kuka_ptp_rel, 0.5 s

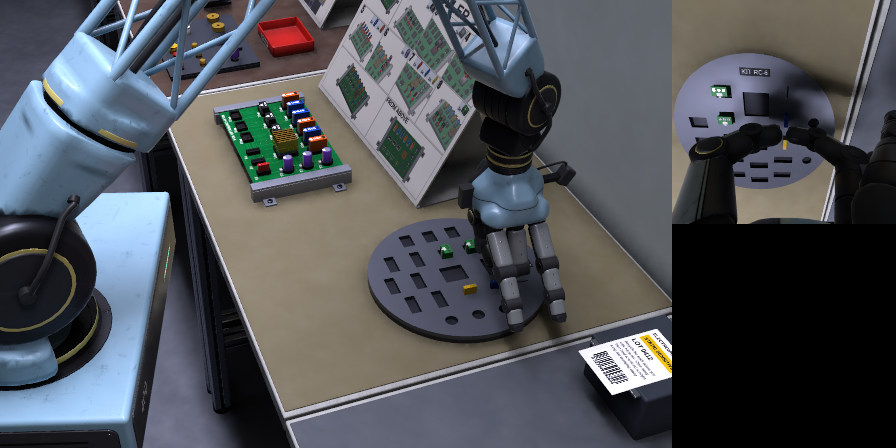R joints -27 42 5 109 -10 31 114, 602 314 49, 1 -3 -100, 26 -97 3, 4, tips 0 -14 157, 30 125 156, 0 13 160, -30 124 157. Torso joints 580. Camera 346 -684 919, 2 79 -62, 100 -3 0

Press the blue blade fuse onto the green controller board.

PTP_REL {A1 0.24, A2 0.77, A3 -0.04, A4 -0.40, A5 -0.42, A6 -0.27, A7 0.04}
GRIP(4.0)
